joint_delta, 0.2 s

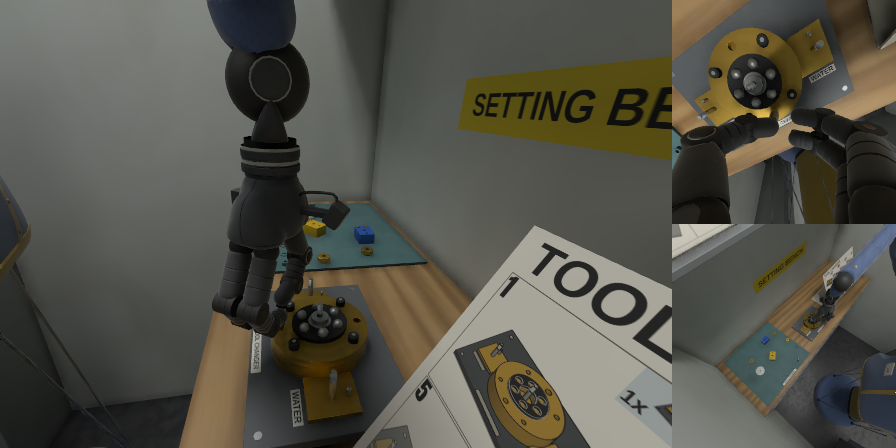R joints 132 61 -129 140 -75 11 -54, 500 -345 82, 0 0 -100, -79 -62 0, 12, tips 0 -18 158, 15 17 160, -15 17 160. Torso joints 617. Camera 394 -649 328, 49 79 -37, 86 -51 5

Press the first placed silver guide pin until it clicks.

R488496499500505488503501t500500501i500500500m500500500
